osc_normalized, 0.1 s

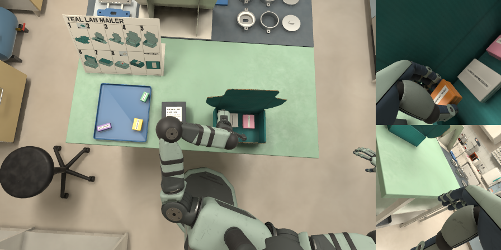R 515 -505 992, 10 14 -98, 57 80 17, 81, tips 12 -10 103, 18 88 105, 3 90 106, -11 90 102. L 484 131 946, 2 -7 -100, -95 -30 0, 33, tips 13 -15 104, 18 -60 105, 3 -60 105, -11 -59 102. Base. Camera 224 238 1964, 17 5 -98, 35 -94 1

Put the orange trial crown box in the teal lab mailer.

[0.000, 0.000, 0.000, 0.000, 0.000, 0.000, -1.00, 0.000, 0.000, 0.000, 0.000, 0.000, 0.000, 0.000, 0.000, 0.000, 0.000, 0.000, 0.000, 0.014, -0.003, -0.094, 0.024, 0.008, 0.003, 0.56, 0.000, 0.000, 0.000, 0.000, 0.000, 0.000, 0.000, 0.000, 0.000, 0.000, 0.000, 0.000, 0.000, 0.000, 0.000]
